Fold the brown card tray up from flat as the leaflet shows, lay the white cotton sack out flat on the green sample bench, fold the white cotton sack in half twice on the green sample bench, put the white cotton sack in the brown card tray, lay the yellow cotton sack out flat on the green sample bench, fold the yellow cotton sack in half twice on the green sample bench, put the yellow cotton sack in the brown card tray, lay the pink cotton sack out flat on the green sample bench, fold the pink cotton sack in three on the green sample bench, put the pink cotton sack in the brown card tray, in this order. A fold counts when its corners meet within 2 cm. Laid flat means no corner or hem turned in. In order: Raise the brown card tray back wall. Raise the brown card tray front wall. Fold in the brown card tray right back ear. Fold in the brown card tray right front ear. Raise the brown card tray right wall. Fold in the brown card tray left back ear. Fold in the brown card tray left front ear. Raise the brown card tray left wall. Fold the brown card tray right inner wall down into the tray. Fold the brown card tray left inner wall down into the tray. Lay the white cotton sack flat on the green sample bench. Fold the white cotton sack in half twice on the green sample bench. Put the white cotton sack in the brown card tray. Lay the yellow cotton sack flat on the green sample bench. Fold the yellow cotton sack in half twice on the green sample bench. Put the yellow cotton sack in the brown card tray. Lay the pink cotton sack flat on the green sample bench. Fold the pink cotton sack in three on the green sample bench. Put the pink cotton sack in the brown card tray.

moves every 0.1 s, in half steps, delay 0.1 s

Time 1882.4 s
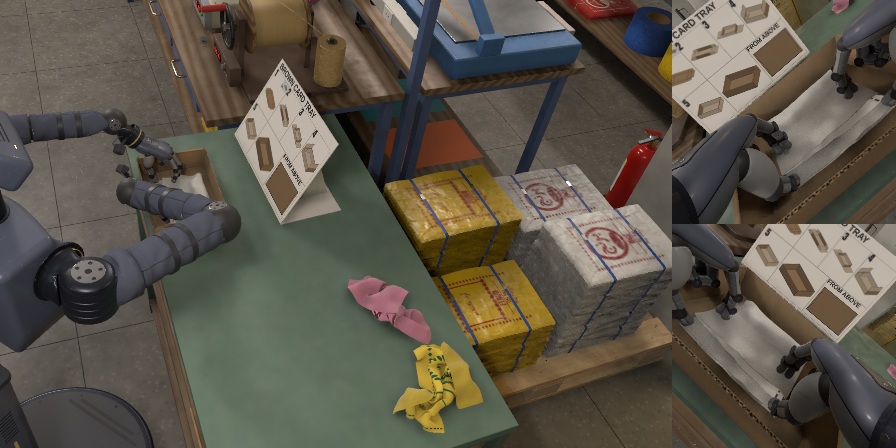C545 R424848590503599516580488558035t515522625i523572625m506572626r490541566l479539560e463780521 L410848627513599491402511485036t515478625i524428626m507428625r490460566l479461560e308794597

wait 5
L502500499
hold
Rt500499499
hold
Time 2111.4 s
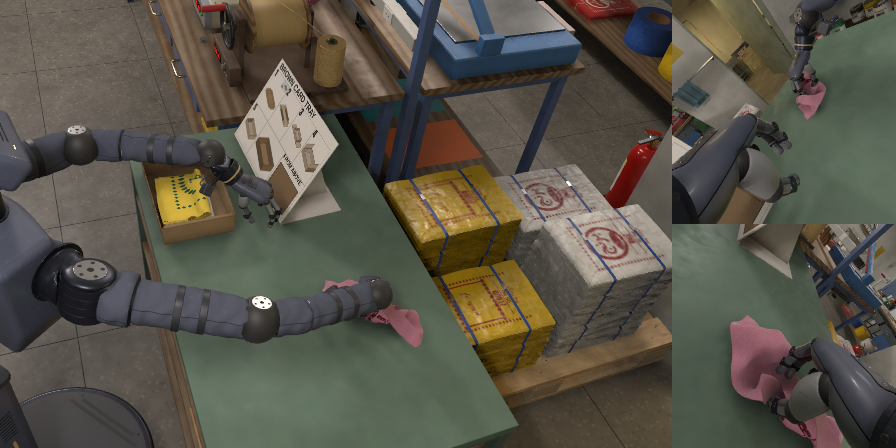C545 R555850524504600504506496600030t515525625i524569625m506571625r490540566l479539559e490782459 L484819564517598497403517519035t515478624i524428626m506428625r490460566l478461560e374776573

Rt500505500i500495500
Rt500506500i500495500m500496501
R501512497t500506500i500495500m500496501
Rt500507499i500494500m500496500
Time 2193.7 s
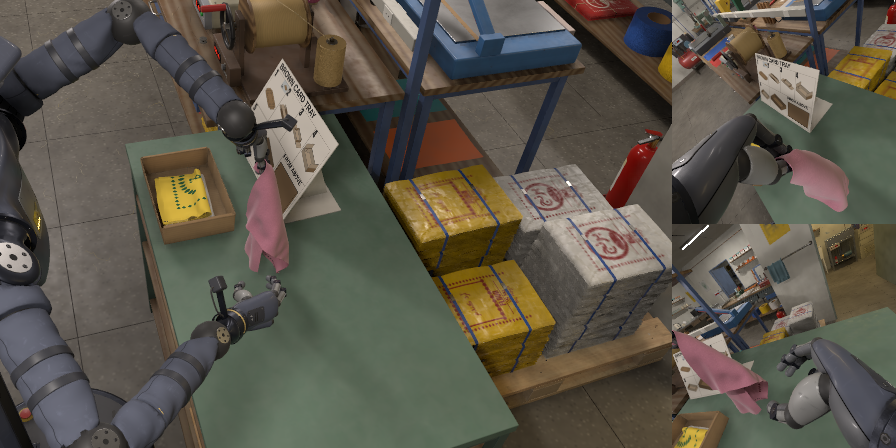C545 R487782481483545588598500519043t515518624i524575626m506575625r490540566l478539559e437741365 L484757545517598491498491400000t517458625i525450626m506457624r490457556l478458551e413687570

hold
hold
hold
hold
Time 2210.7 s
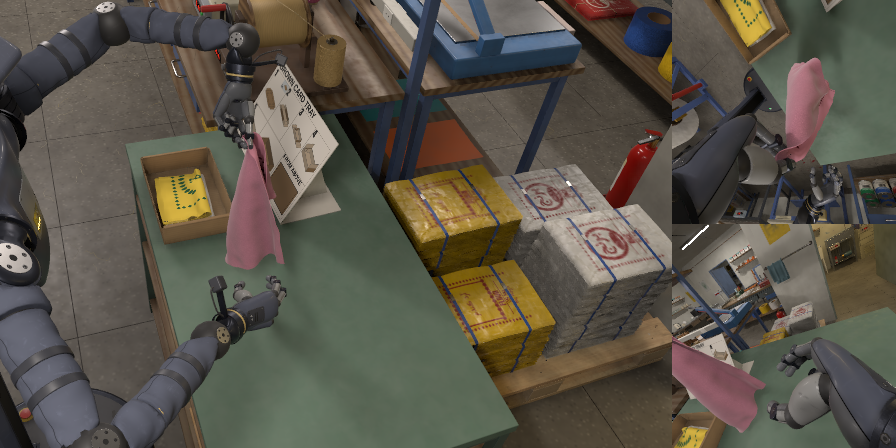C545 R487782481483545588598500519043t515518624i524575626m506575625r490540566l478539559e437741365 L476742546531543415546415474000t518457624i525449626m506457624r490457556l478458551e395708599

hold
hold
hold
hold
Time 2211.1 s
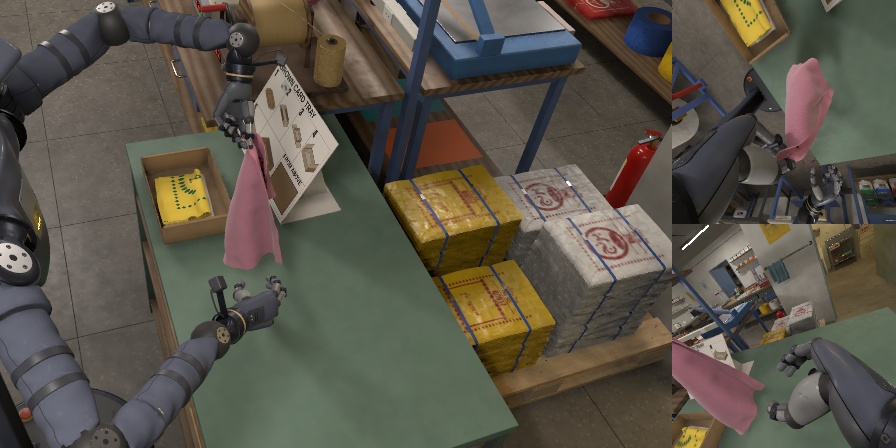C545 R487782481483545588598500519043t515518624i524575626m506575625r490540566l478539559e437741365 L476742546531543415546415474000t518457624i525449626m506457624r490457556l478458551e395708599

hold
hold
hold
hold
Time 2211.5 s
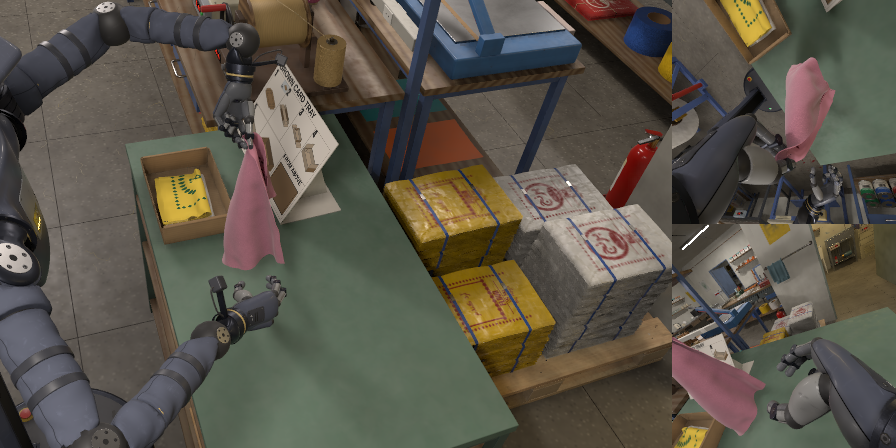C545 R487782481483545588598500519043t515518624i524575626m506575625r490540566l478539559e437741365 L476742546531543415546415474000t518457624i525449626m506457624r490457556l478458551e395708599

hold
hold
hold
hold
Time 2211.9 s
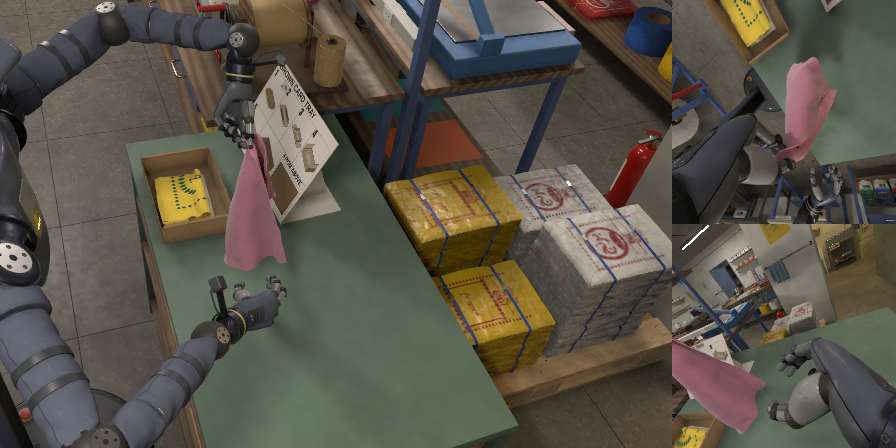C545 R487782481483545588598500519043t515518624i524575626m506575625r490540566l478539559e437741365 L476742546531543415546415474000t518457624i525449626m506457624r490457556l478458551e395708599

hold
hold
hold
hold
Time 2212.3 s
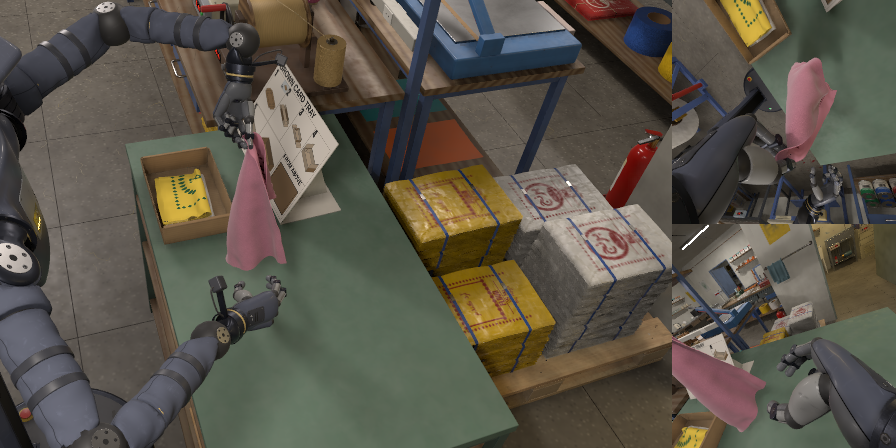C545 R487782481483545588598500519043t515518624i524575626m506575625r490540566l478539559e437741365 L476742546531543415546415474000t518457624i525449626m506457624r490457556l478458551e395708599

hold
hold
hold
hold
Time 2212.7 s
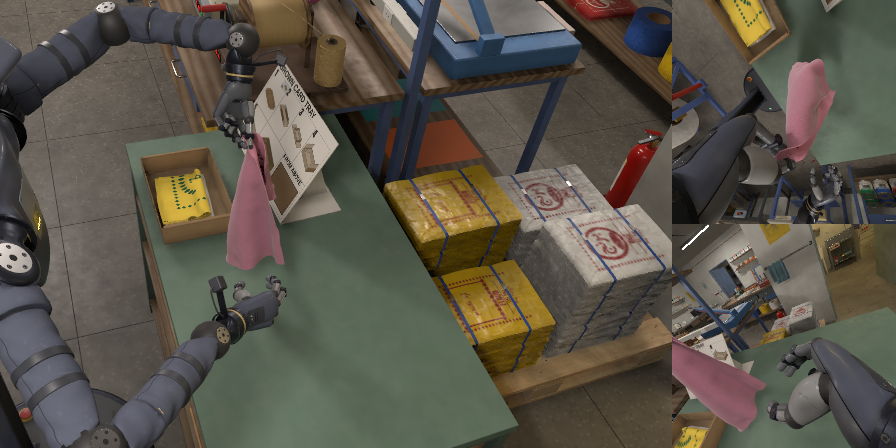C545 R487782481483545588598500519043t515518624i524575626m506575625r490540566l478539559e437741365 L476742546531543415546415474000t518457624i525449626m506457624r490457556l478458551e395708599

L500500500504502500500
L500500500509504500500
L503500501514506502500
L504502500521508505500e520474478
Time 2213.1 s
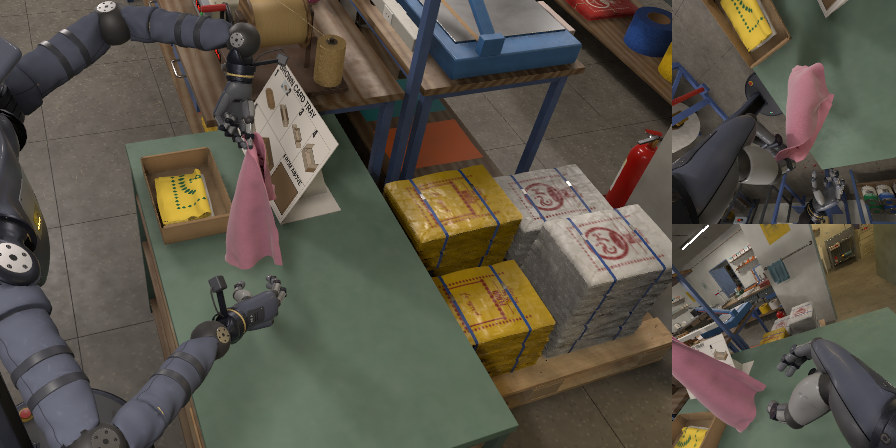C545 R487782481483545588598500519043t515518624i524575626m506575625r490540566l478539559e437741365 L476742546529546416545416469000t518457624i525449626m506457624r490457556l478458551e396707599

L505502497528510506500
L505502497530512505500
L505504497531514504500
L506504499532516502500
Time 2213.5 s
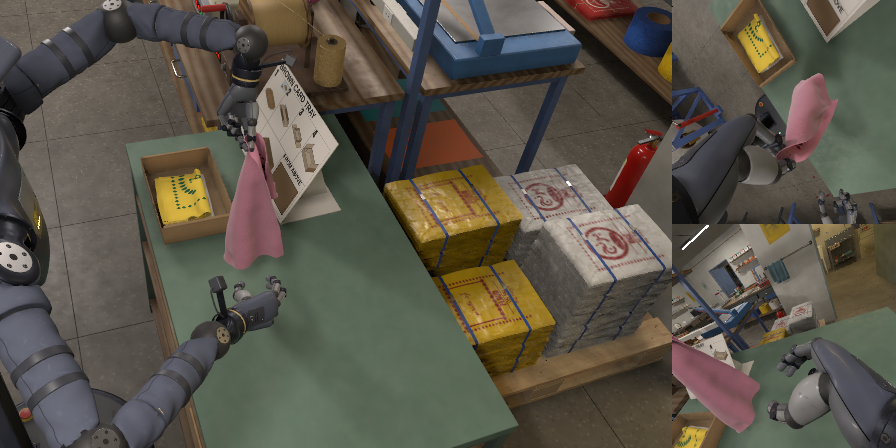C545 R487782481483545588598500519043t515518624i524575626m506575625r490540566l478539559e437741365 L477743547520563425545426450000t518457624i525449626m506457624r490457556l478458551e401702593

L506502499530516498500
L504502500529516496500
L504502498529518494500
L505502497529520494500
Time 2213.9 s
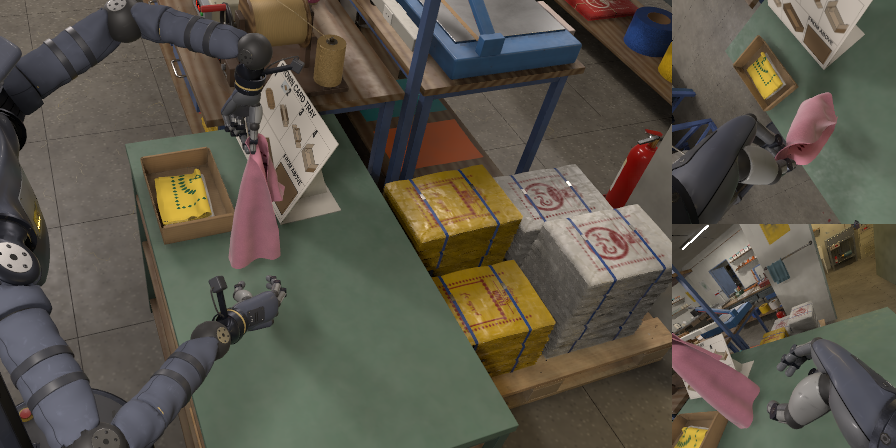C545 R487782481483545588598500519043t515518624i524575626m506575625r490540566l478539559e437741365 L478745547513579440536440429000t518457624i525449626m506457624r490457556l478458551e405697587

L505504497529520494500
L505502497528518493500e507476478
L504502498528518493500
L504502498528520493500
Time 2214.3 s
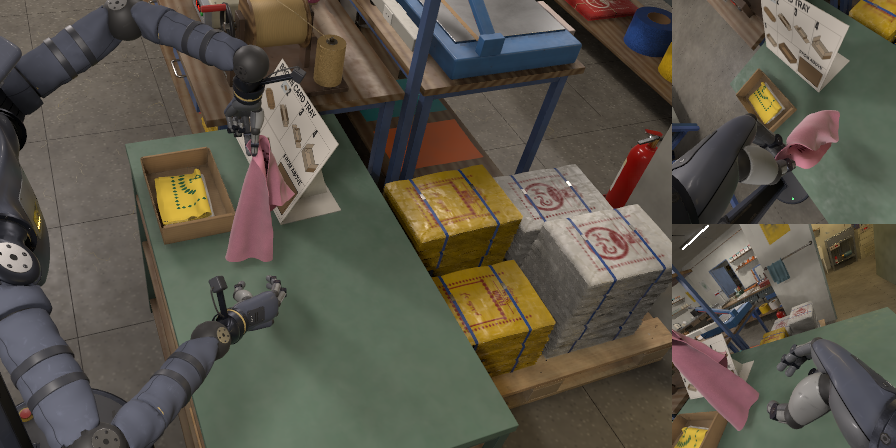C545 R487782481483545588598500519043t515518624i524575626m506575625r490540566l478539559e437741365 L479746547509589456522455413000t518457624i525449626m506456624r490457556l478458551e408693582

L504504498527522491500
L504504498524522490500
L504504498521524489500
L502506499520526490500
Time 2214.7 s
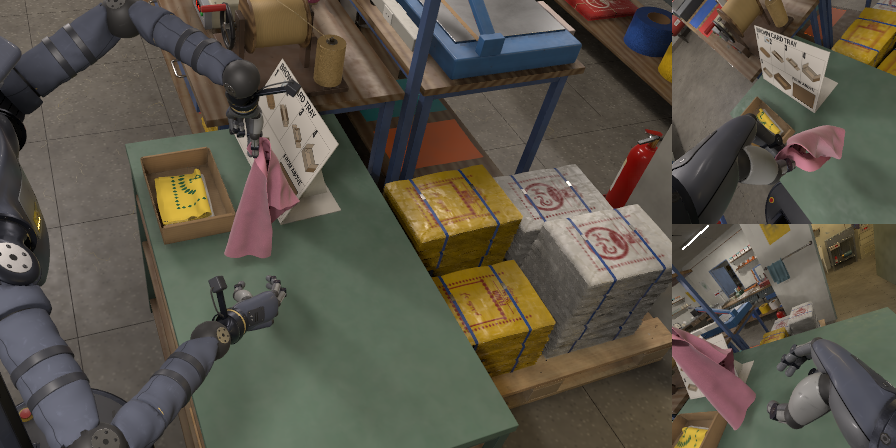C545 R487782481483545588598500519043t515518624i524575626m506575625r490540566l478539559e437741365 L480747547510595472504472404000t517457624i525450626m506456624r490457556l478458551e408690579

L502508499520526490500
L502508499519524488500
L502512499515520490500
L500516500512516492500
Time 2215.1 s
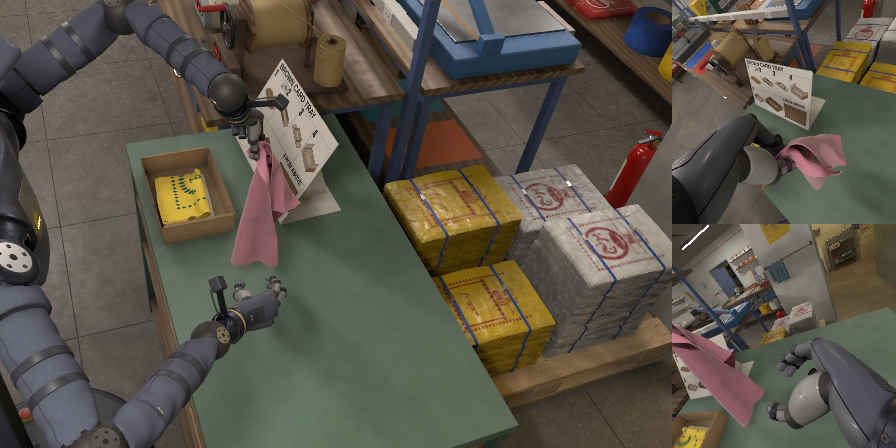C545 R487782481483545588598500519043t515518624i524575626m506575625r490540566l478539559e437741365 L480749547513598484484486402000t517457624i525450626m506456624r490457556l478458551e407688580

L500524500507512496500e499502503
L500530500504506498500e503506501
L500534500e505512502
L500536500e505514502
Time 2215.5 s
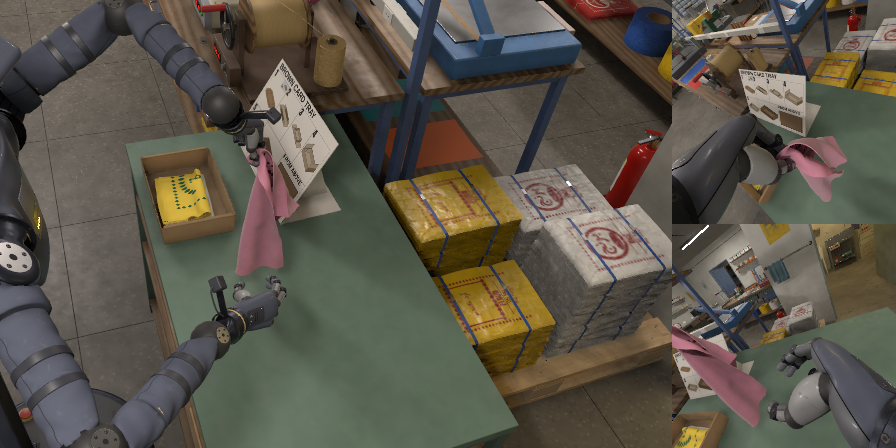C545 R487782481483545588598500519043t515518624i524575626m506575625r490540566l478539559e437741365 L481755548515598487477491403000t517457624i525450626m506456624r490457556l478458551e407689580

L499536498
L499536498
L500536500
L500536500
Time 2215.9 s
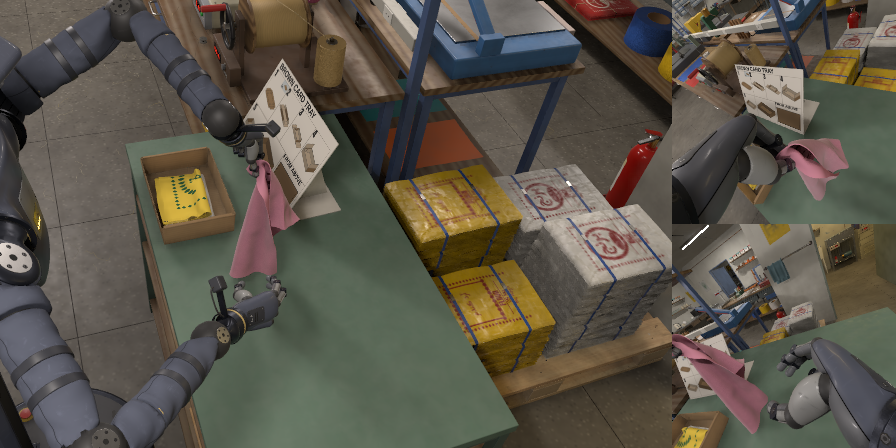C545 R487782481483545588598500519043t515518624i524575626m506575625r490540566l478539559e437741365 L481762547515598487477491403000t517457624i525450626m506456624r490457556l478458551e409692580

L500534500
L498534501
L498532501
L500526500
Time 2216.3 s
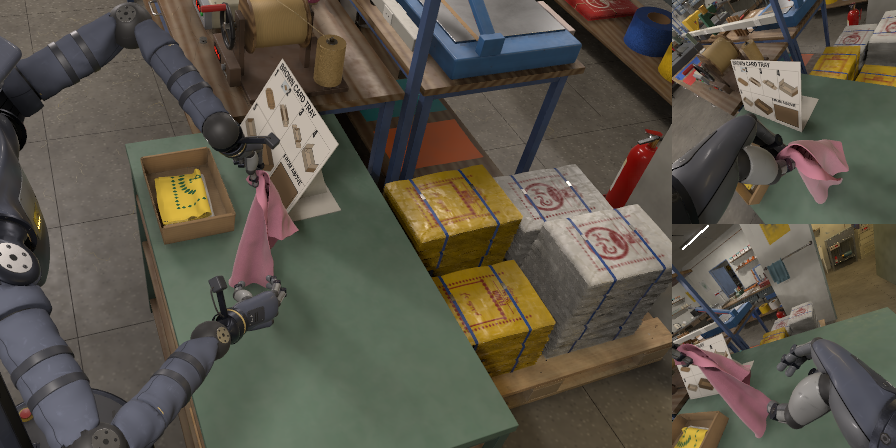C545 R487782481483545588598500519043t515518624i524575626m506575625r490540566l478539559e437741365 L481769547515598487477491403000t517457624i525450626m506456624r490457556l478458551e410697581

L500520500
L500512500e502500499
hold
hold
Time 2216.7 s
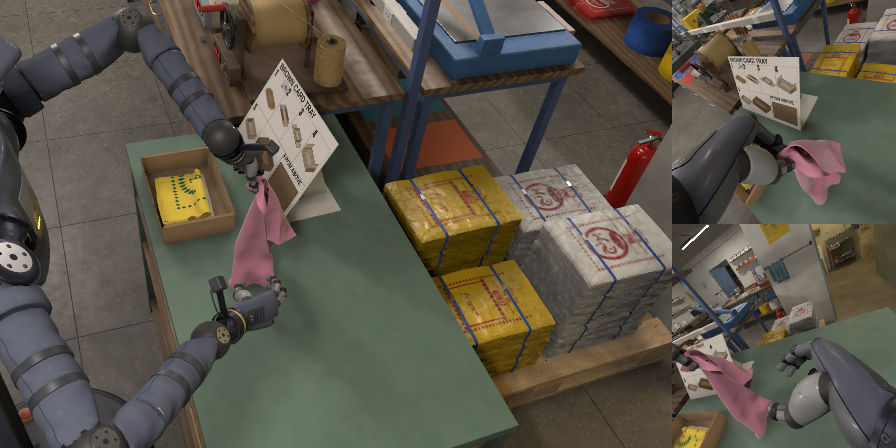C545 R487782481483545588598500519043t515518624i524575626m506575625r490540566l478539559e437741365 L481774547515598487477491403000t517457624i525450626m506456624r490457556l478458551e411699580

hold
hold
hold
hold
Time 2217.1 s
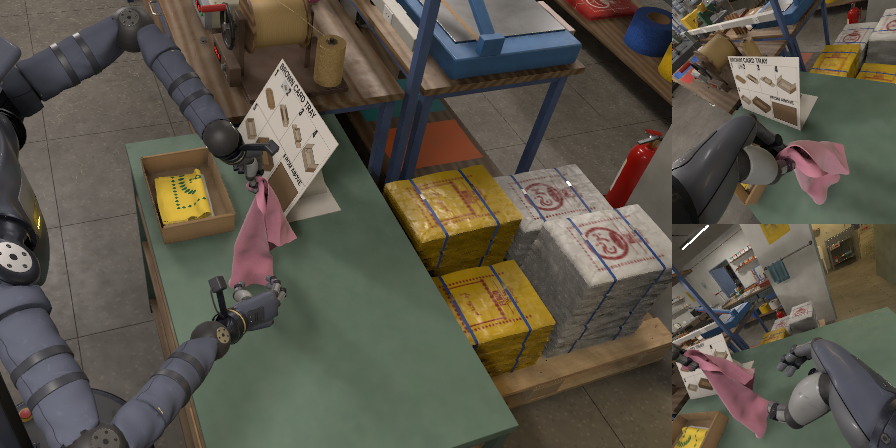C545 R487782481483545588598500519043t515518624i524575626m506575625r490540566l478539559e437741365 L481774547515598487477491403000t517457624i525450626m506456624r490457556l478458551e411698580

hold
hold
hold
hold
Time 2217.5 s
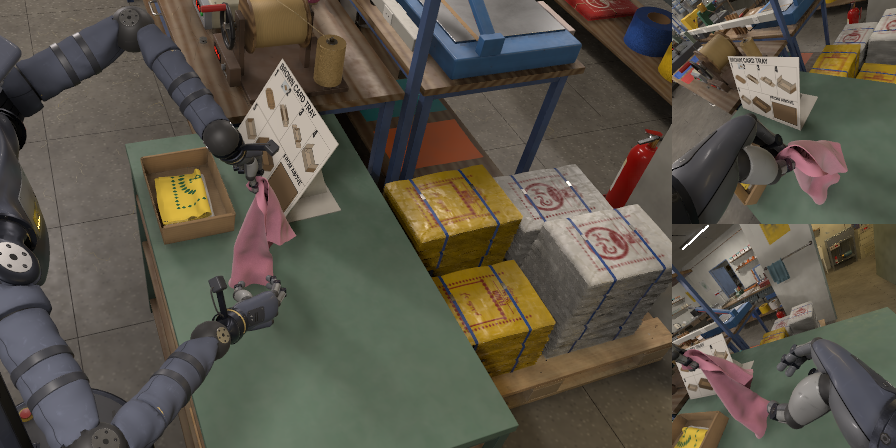C545 R487782481483545588598500519043t515518624i524575626m506575625r490540566l478539559e437741365 L481774547515598487477491403000t517457624i525450626m506456624r490457556l478458551e411698580

hold
hold
hold
hold
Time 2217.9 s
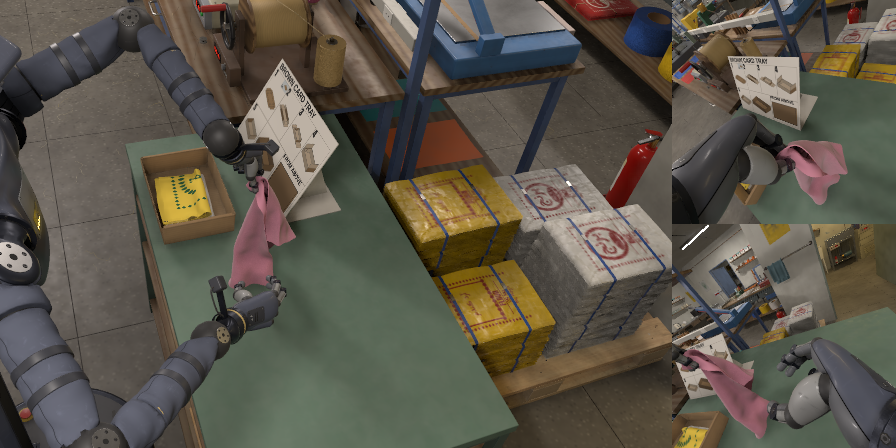C545 R487782481483545588598500519043t515518624i524575626m506575625r490540566l478539559e437741365 L481774547515598487477491403000t517457624i525450626m506456624r490457556l478458551e411698580

hold
hold
hold
hold
hold
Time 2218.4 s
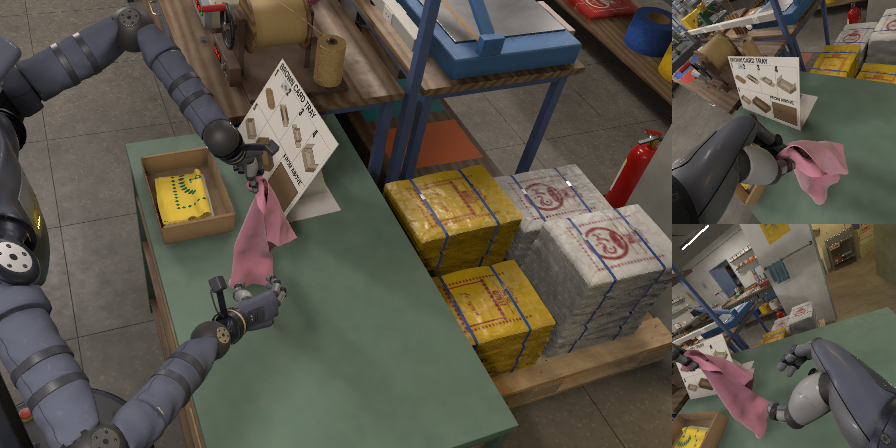C545 R487782481483545588598500519043t515518624i524575626m506575625r490540566l478539559e437741365 L481774547515598487477491403000t517457624i525450626m506456624r490457556l478458551e411698580

hold
hold
hold
hold
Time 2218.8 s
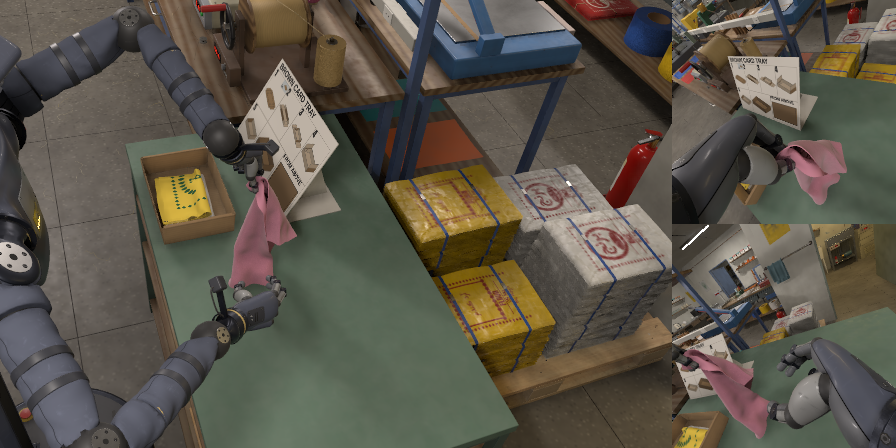C545 R487782481483545588598500519043t515518624i524575626m506575625r490540566l478539559e437741365 L481774547515598487477491403000t517457624i525450626m506456624r490457556l478458551e411698580

L501500502498498501500
L501500502495494503500
L503498501491486505500
L504498500488480506500
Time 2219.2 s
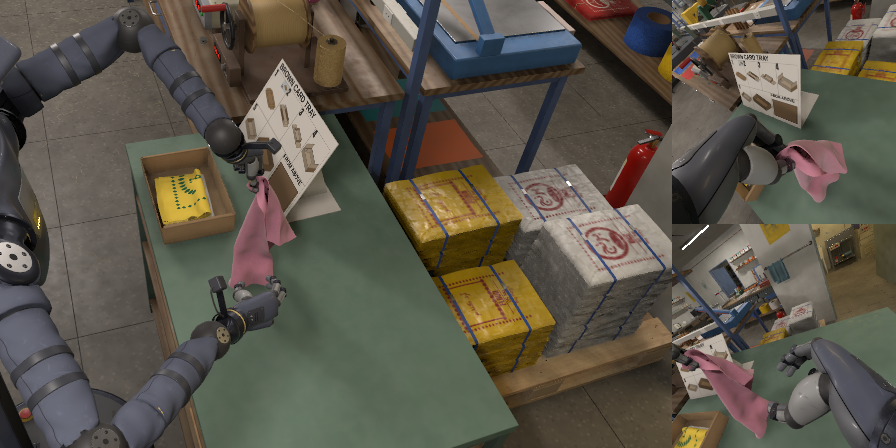C545 R487782481483545588598500519043t515518624i524575626m506575625r490540566l478539559e437741365 L481774547514598485480488403000t517457624i525450626m506456624r490457556l478458551e411699580

L505498502484476508500
L505498502482472509500
L505496502480470510500
L505498502481470512500
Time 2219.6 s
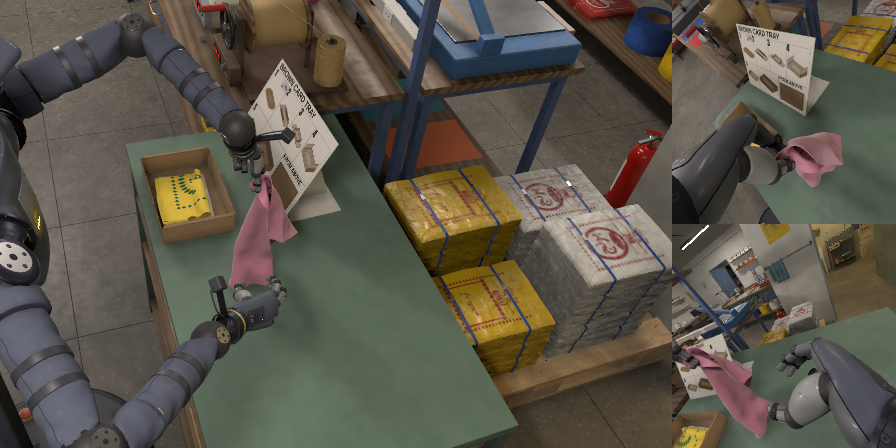C545 R487782481483545588598500519043t515518624i524575626m506575625r490540566l478539559e437741365 L482773547512596476501475403000t517457624i525450626m506456624r490457556l478458551e413701580

L505498502480472510500
L505498502478474509500
L504500503477476507500e500512504
L504500503474478506500
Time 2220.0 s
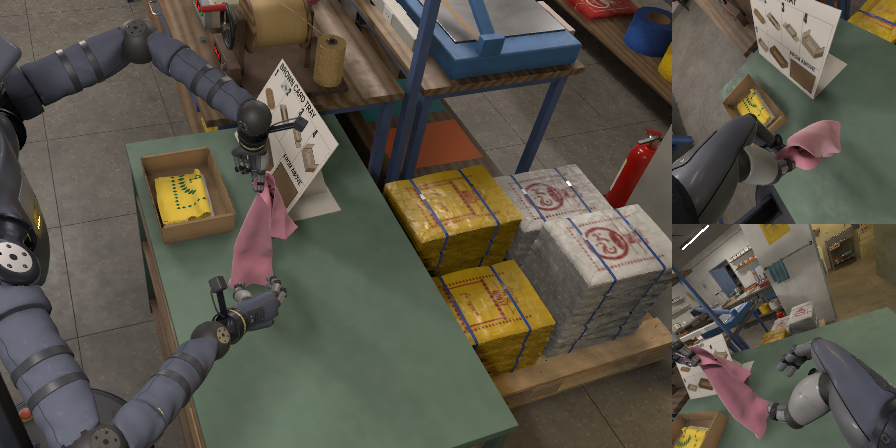C545 R487782481483545588598500519043t515518624i524575626m506575625r490540566l478539559e437741365 L483773547511592463523461411000t517457624i525449626m506456624r490457556l478458551e414705580

L502500504471480506500
L499502503469482505500
L499502503468482503500
L499502503468482503500
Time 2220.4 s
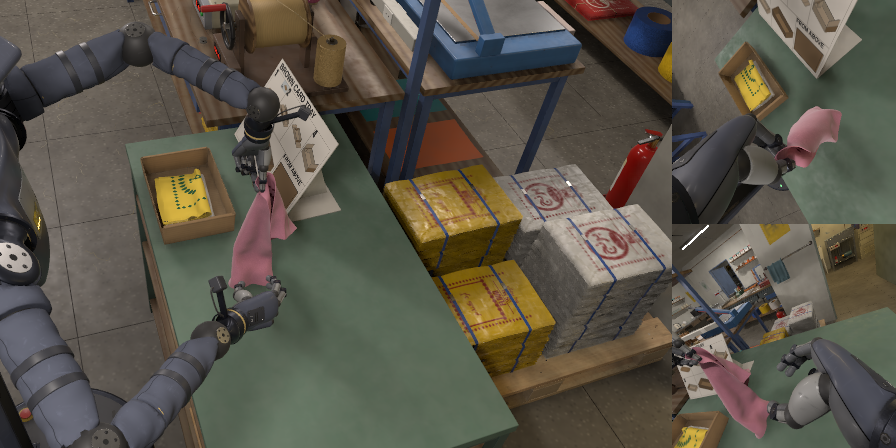C545 R487782481483545588598500519043t515518624i524575626m506575625r490540566l478539559e437741365 L484773547514583446537445425000t518457624i525449626m506456624r490457556l478458551e413709583

L499502503468482503500
L498504501468482503500
L498504501468482503500
L499502503470482502500
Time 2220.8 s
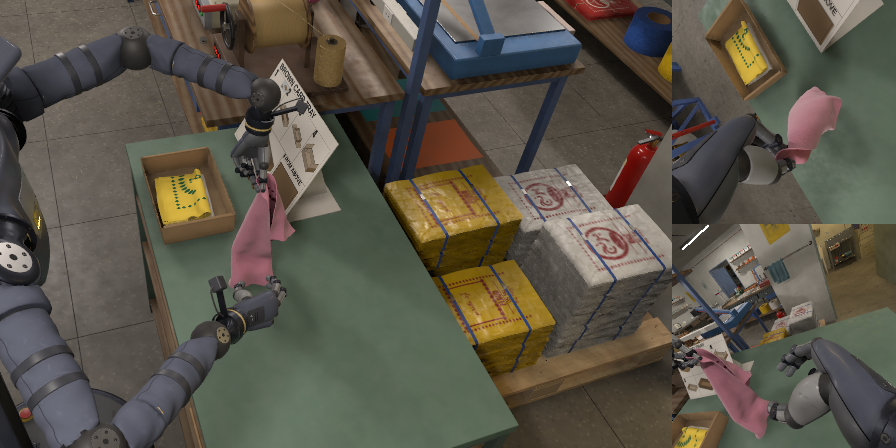C545 R487782481483545588598500519043t515518624i524575626m506575625r490540566l478539559e437741365 L484773546521568430547430447000t518457624i525449626m506456624r490457556l478458551e409715588

L496502502473482500500e476516523
L496502502477484498500
L498502501484488499500
L499500498488492499500
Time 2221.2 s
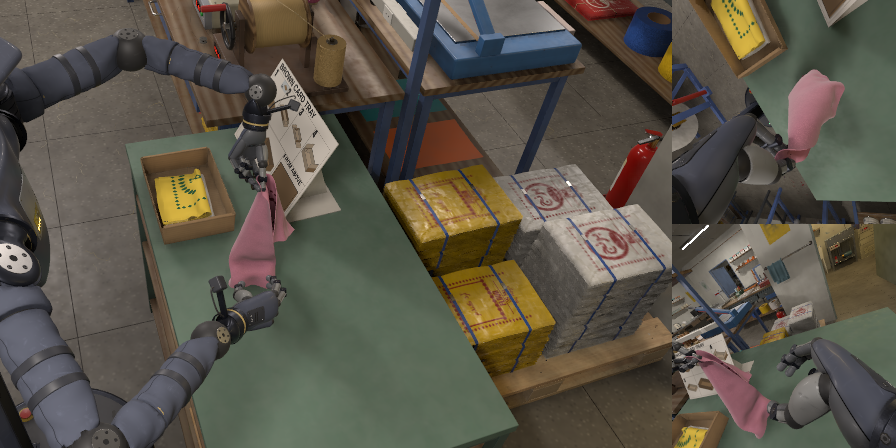C545 R487782481483545588598500519043t515518624i524575626m506575625r490540566l478539559e437742365 L484773547529555422553422465000t518456624i525449626m506456624r490457556l478458551e405719593

L499500498
hold
hold
hold
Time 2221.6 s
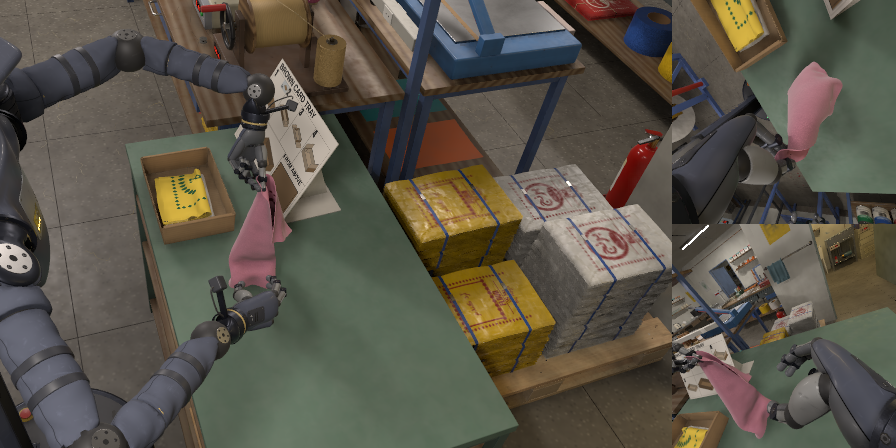C545 R487782481483545588598500519043t515518624i524575626m506575625r490540566l478539559e437741365 L484773546532551420554421471000t518456624i525449626m506456624r490457556l478458551e404721594

hold
hold
hold
hold
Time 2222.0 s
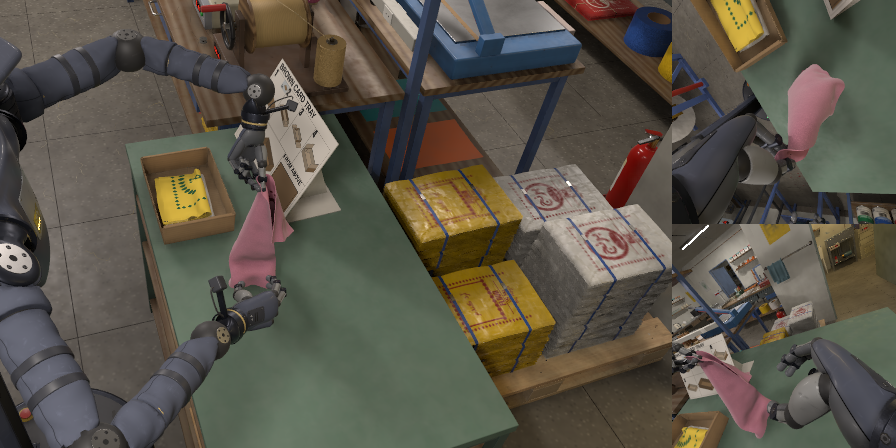C545 R487782481483545588598500519043t515518624i524575626m506575625r490540566l478539559e437742365 L484773546532551420554421471000t518456624i525449626m506456624r490457556l478458551e404721594

hold
hold
hold
hold
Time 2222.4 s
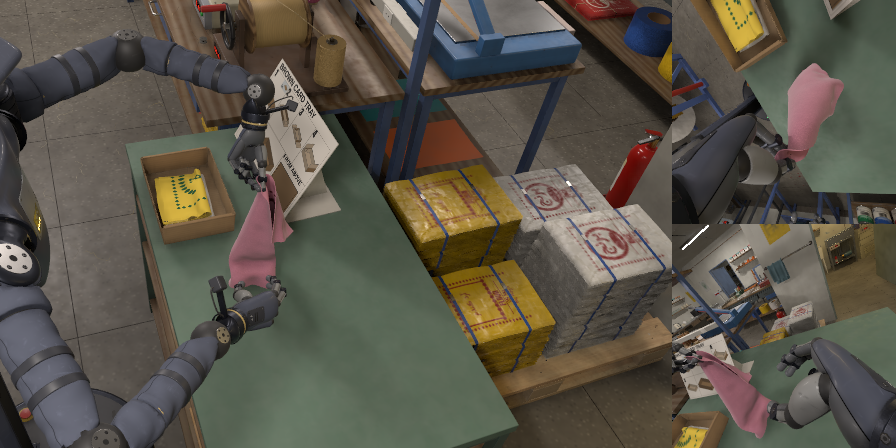C545 R487782481483545588598500519043t515518624i524575626m506575625r490540566l478539559e437742365 L484773546532551420554421471000t518456624i525449626m506456624r490457556l478458551e404721594

hold
hold
hold
hold
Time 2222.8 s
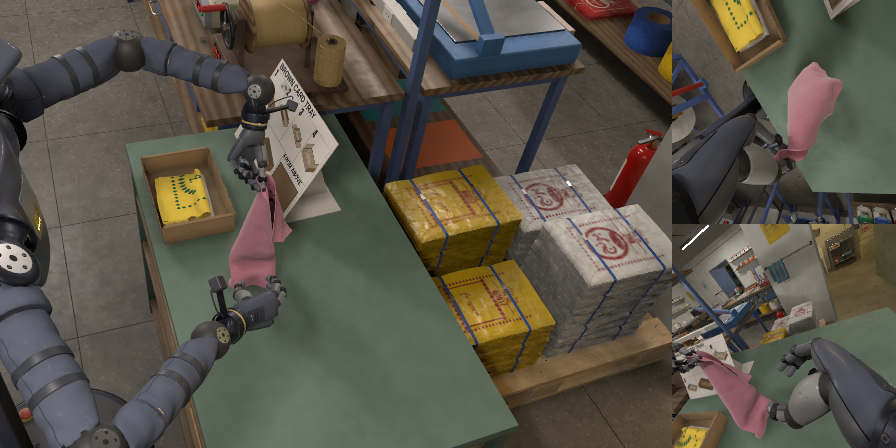C545 R487782481483545588598500519043t515518624i524575626m506575625r490540566l478539559e437742365 L484773546532551420554421471000t518456624i525449626m506456624r490457556l478458551e404721594

hold
R508510516t500497500i500504500m500504500
R517522534
R528534555498498501500t500497500
R537544569497496499500
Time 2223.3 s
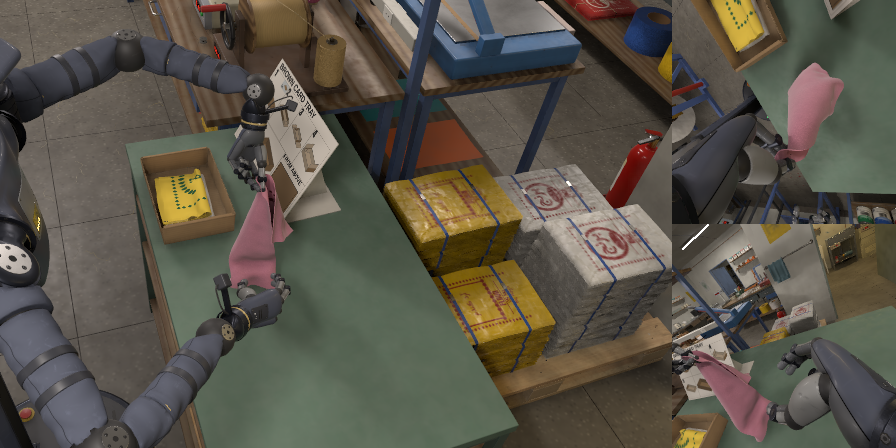C545 R489785486483545588598500519048t515515624i524579626m507579625r490540566l478539559e440744368 L484773546532551420554421471000t518456624i525449626m506456624r490457556l478458551e404721594

R541546576496496497500e550532576
R535546574e544528577
R528540569497500499500e535530572 L498500501
R520536562
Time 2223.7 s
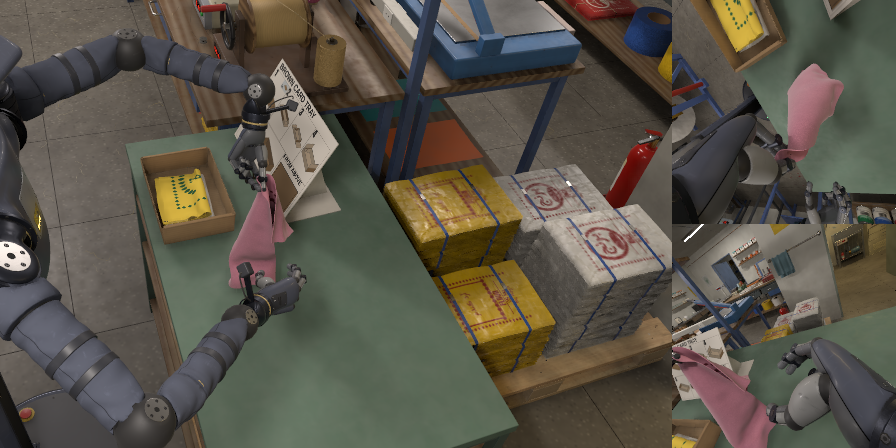C545 R497795502480546586598500522050t515515624i524579626m507579625r490540566l478539559e450751383 L484773546532551420554421471000t518456624i525449626m506456624r490457556l478458551e404720594

R513530556
R507526553
R504526552
R504524552
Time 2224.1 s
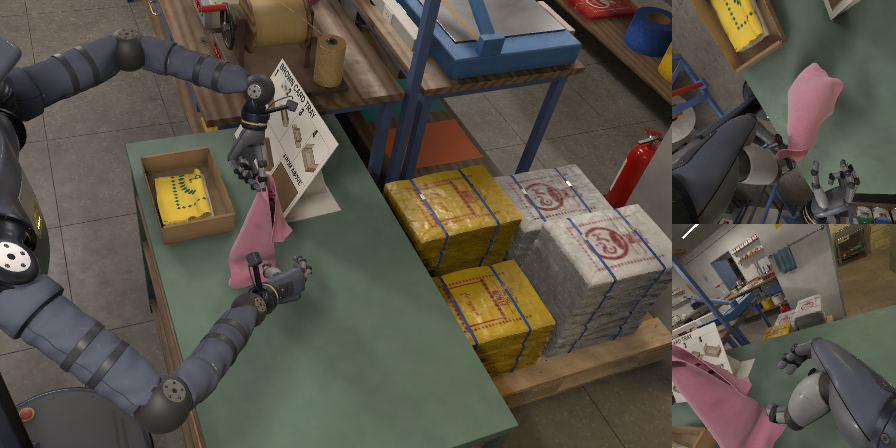C545 R500802514481547586598500522050t515515624i524579626m507579625r490540566l478539559e454758396 L484773546532551420554421471000t518456624i525449626m506456624r490457556l478458551e404720594

R503520541
R501514529
R501508515
hold
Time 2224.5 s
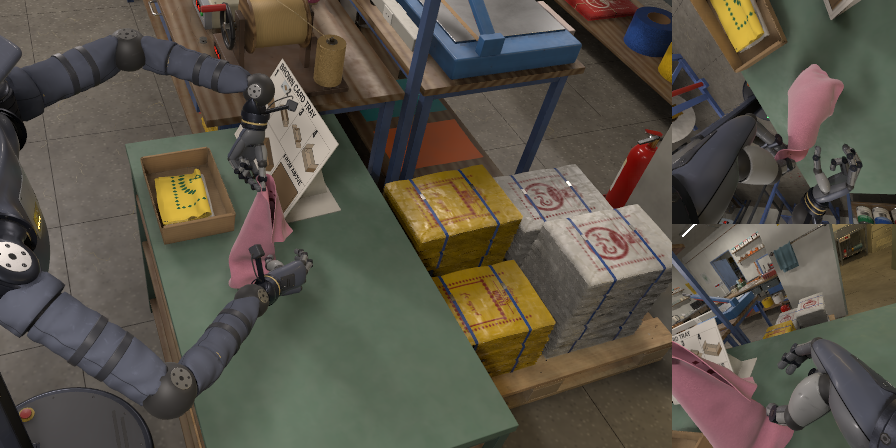C545 R501806523481547586598500522050t515515624i524579626m507579625r490540566l478539559e455763405 L484773547532551420554421471000t518456624i525449626m506456624r490457556l478458551e404720594

hold
hold
R494498501500506500500t500505500i500496500m500496500
R486494503500516500500i500498500m500498500
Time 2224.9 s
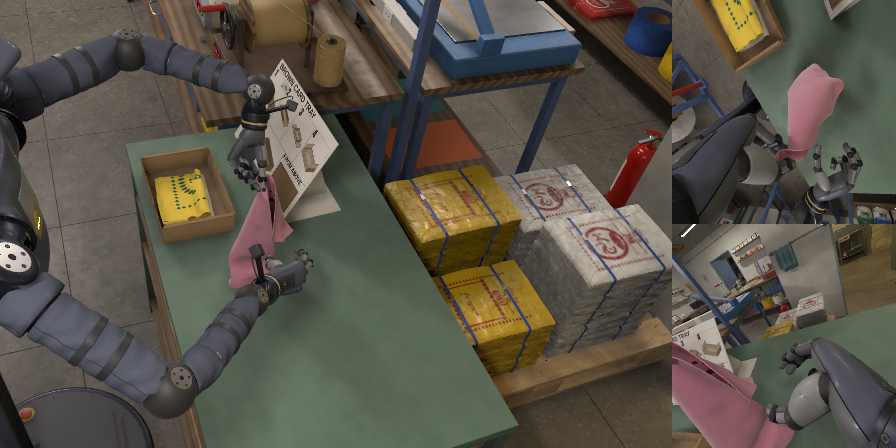C545 R501806523481547586598500521050t515515624i524579626m507579625r490540566l478539559e455763406 L484773546532551420554421471000t518456624i525449626m506456624r490457556l478458551e404720594

R479492506500526500500t501512499i499494499m500495499r500500498l501500498
R476490506500534500500t500502500i500498500m500499500r500500501l501500500
R474488506500538500500t501509499i500494499m500494499r500500499l500500499e451564518
R474488506499538498500t500496500i501500500m500499500r500500501l500500501
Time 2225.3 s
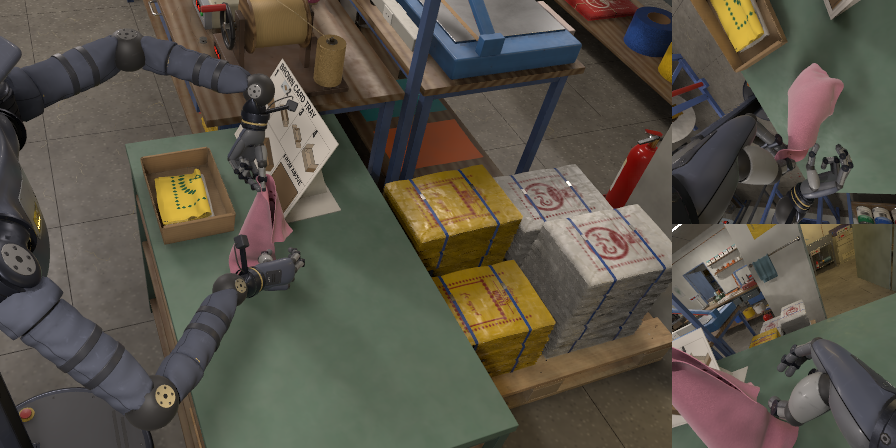C545 R497804524499547588600501501037t515523624i524574625m506575625r490540565l479539559e447775406 L484773546532551420554421471000t518456624i525449626m506456624r490457556l478458551e404720594

R475488508499538498500i500501500
R474490511500538500500t499494501
R475492513502536499500
R477494512502532499500
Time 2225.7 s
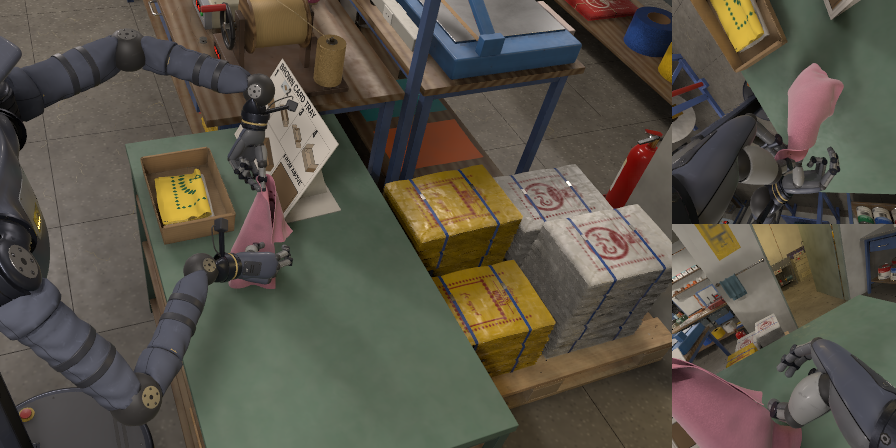C545 R493802525524548584596500473040t515519624i524574625m507574625r490540566l479539559e438786413 L484773546532551420554421471000t518456624i525449626m506456624r490457556l478458551e404720594

R489498517500522500500e482518545
R500506522500512500500e497506538
R507512523
R510514524
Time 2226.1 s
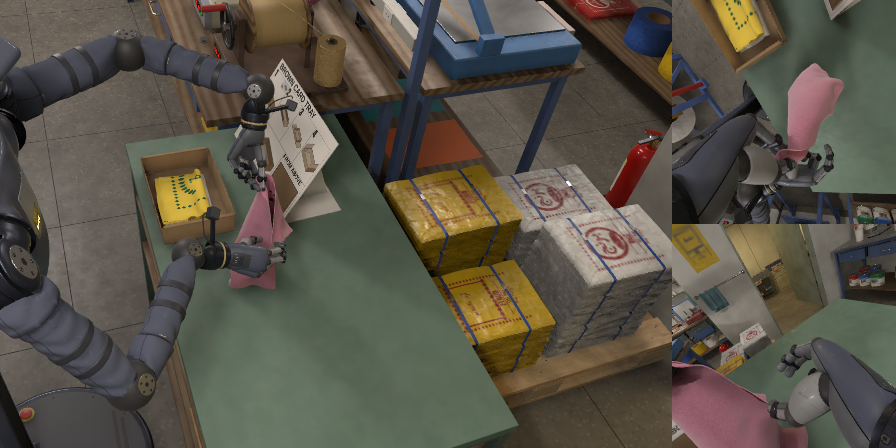C545 R491802529536547580591500459040t515519625i524574625m507574625r490540566l479539559e433791423 L484773546532551420554421471000t518456624i525449626m506456624r490457556l478458551e404720594

R511514526
R508514525
R510514524
R510514524
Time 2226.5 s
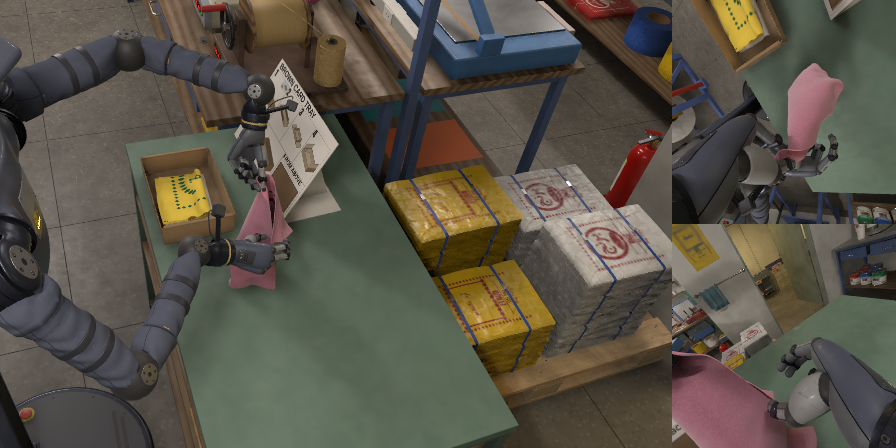C545 R494806534536547580591500459040t515519625i524574625m507574625r490540566l479539559e433791428 L484773546532551420554421471000t518456624i525449626m506456624r490457556l478458551e404720594

R509512518
R506508512
hold
hold
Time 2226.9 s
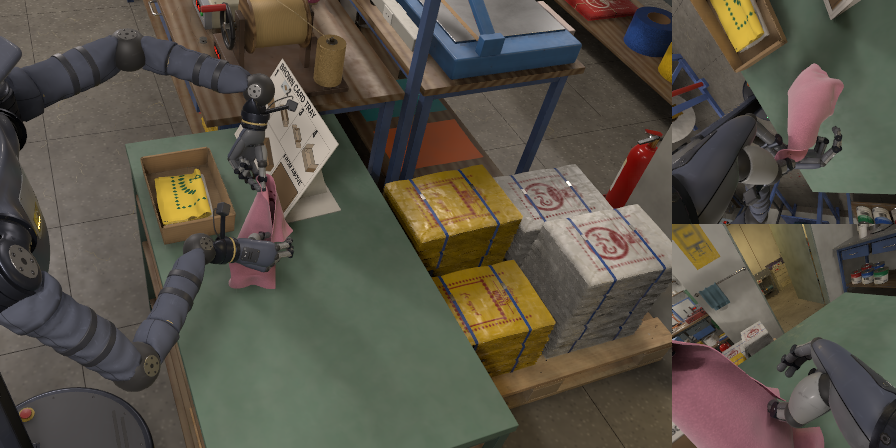C545 R496808538536547580591500459040t515519625i524574625m507574625r490540566l479539559e433791433 L484773546532551420554421471000t518456624i525449626m506456624r490457556l478458551e404720594

R500498500
R500500500
hold
Rt500507500i500496501m500496501
R498500501
R496500505t500506500i500495500m500495500
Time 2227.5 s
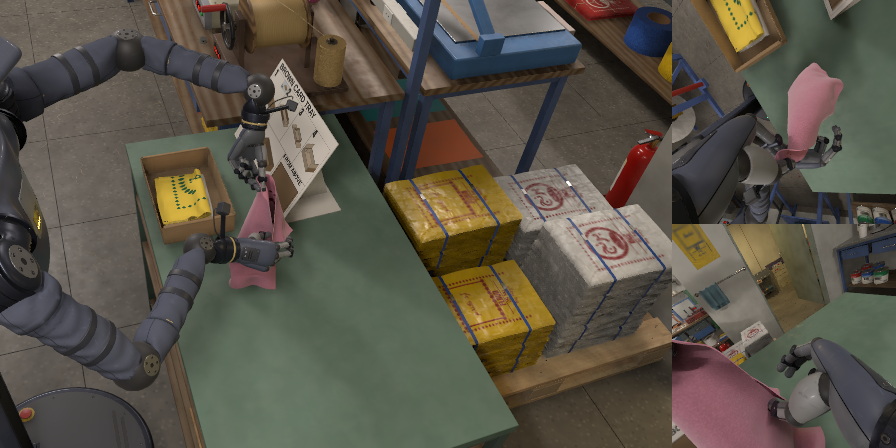C545 R496808538536547580591500459035t515522625i524573626m507572625r490540566l479539559e433791433 L484773546532551420554421471000t518456624i525449626m506456624r490457556l478458551e404720594

R494502505t500505500i500493500m500494500
R494502505t500505500i500493500m500494500
R496502505t500505500i500494500m500495500
R497500504t500505500i500493500m500494500
